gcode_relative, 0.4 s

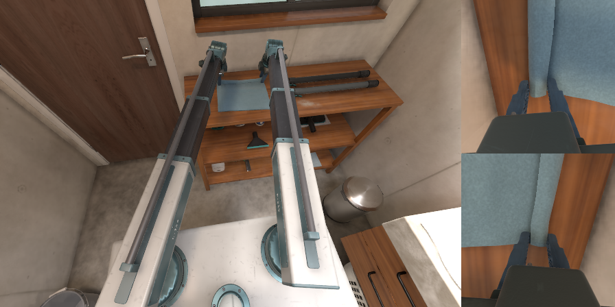R 918 -324 889, 39 0 -92, 92 3 39, 24. L 935 -82 888, 38 0 -93, -93 -4 -38, 24. Camera 31 -11 1557, 53 -8 -85, -15 -99 0

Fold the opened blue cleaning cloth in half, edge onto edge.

T1 G91 G1 X20.6 Y0.1 Z2.5 A-0.2 B-1.4 C0.0 S23.7
T2 G91 G1 X20.6 Y0.7 Z2.3 A0.3 B-1.6 C0.0 S24.4
